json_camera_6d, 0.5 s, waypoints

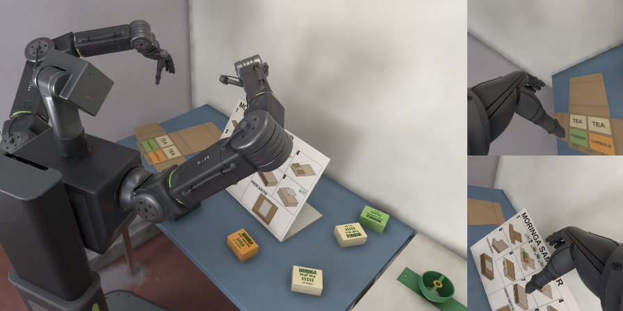R 63 -135 1115, -4 79 62, 40 -55 73, 81, tips 13 -10 103, 18 89 104, 3 89 105, -11 90 102, -24 88 86. L -245 -283 1304, -4 79 62, -40 55 -73, 81, tips 13 10 103, 18 -89 104, 3 -90 105, -11 -90 102, -24 -88 86. Base. Camera 1709, 4 -79 -62
{"right": {"position": [0.063, -0.135, 1.115], "rotation": [-0.916, -0.278, 0.291, 0.400, -0.552, 0.732], "gripper": 0.081, "thumb": [0.013, -0.010, 0.103], "index": [0.018, 0.089, 0.104], "middle": [0.003, 0.089, 0.105], "ring": [-0.011, 0.090, 0.102], "little": [-0.024, 0.088, 0.086]}, "left": {"position": [-0.245, -0.283, 1.304], "rotation": [0.916, 0.277, -0.290, -0.399, 0.553, -0.732], "gripper": 0.081, "thumb": [0.013, 0.010, 0.103], "index": [0.018, -0.089, 0.104], "middle": [0.003, -0.090, 0.105], "ring": [-0.011, -0.090, 0.102], "little": [-0.024, -0.088, 0.086]}, "base": [0.000, 0.000, 0.000]}

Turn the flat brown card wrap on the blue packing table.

{"right": {"position": [0.061, -0.136, 1.115], "rotation": [-0.916, -0.277, 0.291, 0.400, -0.552, 0.731], "gripper": 0.081, "thumb": [0.013, -0.010, 0.103], "index": [0.018, 0.089, 0.104], "middle": [0.003, 0.089, 0.105], "ring": [-0.011, 0.090, 0.102], "little": [-0.024, 0.088, 0.086]}, "left": {"position": [-0.247, -0.284, 1.303], "rotation": [0.916, 0.277, -0.290, -0.399, 0.553, -0.732], "gripper": 0.081, "thumb": [0.013, 0.010, 0.103], "index": [0.018, -0.089, 0.104], "middle": [0.003, -0.090, 0.105], "ring": [-0.011, -0.090, 0.102], "little": [-0.024, -0.088, 0.086]}, "base": [0.009, -0.030, 0.084]}
